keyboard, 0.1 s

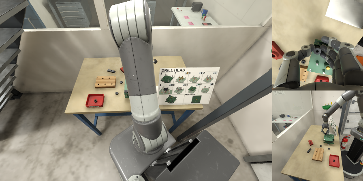R 58 670 604, 2 100 1, 26 0 -97, 16, tips 0 -22 176, 30 19 178, 0 18 178, -30 20 178. Base. Head -36 55. Camera 795, 0 82 57, 100 0 0

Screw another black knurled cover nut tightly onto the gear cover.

> d1 z2 thumb 0 -2 1 index 0 2 1 middle 0 2 1 ring 0 1 0
